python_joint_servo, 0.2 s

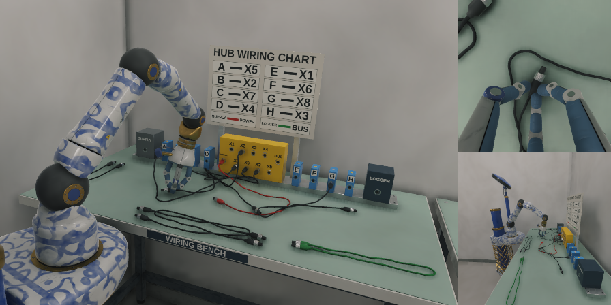R joints 10 34 15 96 1 63 -33, 493 46 25, -22 14 -97, 80 59 -9, 8, tips 0 -16 147, 8 9 144, -6 7 143. Torso joints 471. Base. Camera -415 -739 545, 80 51 -31, 55 -83 6
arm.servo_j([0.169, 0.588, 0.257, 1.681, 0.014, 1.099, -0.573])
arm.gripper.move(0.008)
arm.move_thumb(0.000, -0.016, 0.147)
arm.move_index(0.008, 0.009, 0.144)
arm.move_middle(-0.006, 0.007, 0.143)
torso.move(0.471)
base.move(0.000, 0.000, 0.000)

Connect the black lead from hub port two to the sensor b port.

arm.servo_j([0.172, 0.566, 0.259, 1.635, 0.018, 1.164, -0.572])
arm.gripper.move(0.000)
arm.move_thumb(0.000, -0.003, 0.141)
arm.move_index(0.000, 0.000, 0.138)
arm.move_middle(-0.001, 0.001, 0.139)
